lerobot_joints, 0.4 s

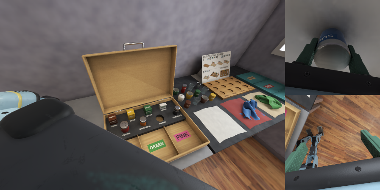R joints -13 127 26 94 124 -87 19, 409 -434 1238, 0 0 -100, 0 -100 0, 110. L joints 68 101 -104 94 94 -46 48, 188 650 848, 0 0 -100, 84 -54 0, 58. Torso joints 514. Base. Head 26 43. Camera 91 36 1445, 66 32 -68, 43 -90 0
{"right_j1.pos": -13.4, "right_j2.pos": 127.1, "right_j3.pos": 26.0, "right_j4.pos": 94.1, "right_j5.pos": 124.1, "right_j6.pos": -87.4, "right_j7.pos": 18.7, "right_grip.pos": 100, "left_j1.pos": 68.0, "left_j2.pos": 101.1, "left_j3.pos": -104.0, "left_j4.pos": 94.0, "left_j5.pos": 94.2, "left_j6.pos": -46.0, "left_j7.pos": 47.6, "left_grip.pos": 53, "t1.pos": 514.4, "forward.pos": 0.0, "left.pos": 0.0, "turn_left.pos": 0.0, "pan.pos": 25.7, "tilt.pos": 43.0}

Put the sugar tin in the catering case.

{"right_j1.pos": -14.5, "right_j2.pos": 127.4, "right_j3.pos": 26.0, "right_j4.pos": 93.7, "right_j5.pos": 124.2, "right_j6.pos": -87.0, "right_j7.pos": 18.4, "right_grip.pos": 100, "left_j1.pos": 73.1, "left_j2.pos": 109.7, "left_j3.pos": -94.6, "left_j4.pos": 104.0, "left_j5.pos": 91.8, "left_j6.pos": -60.9, "left_j7.pos": 48.8, "left_grip.pos": 43, "t1.pos": 516.5, "forward.pos": 0.1, "left.pos": 0.0, "turn_left.pos": 0.0, "pan.pos": 25.7, "tilt.pos": 43.1}
